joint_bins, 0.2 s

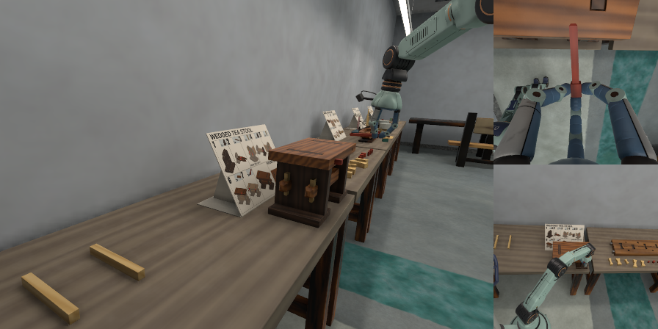R joints 49 36 69 10 65 66, 420 -454 277, 11 -2 -99, -47 -88 -3, 11, tips 0 -15 146, 14 8 146, -8 5 144. Torso joints 286. Base. Camera 296 622 399, 51 -83 -25, -85 -53 4

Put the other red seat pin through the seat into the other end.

128 128 128 128 128 128 0 128 128 128 128 128 128 128 128 128 128 114 113 128
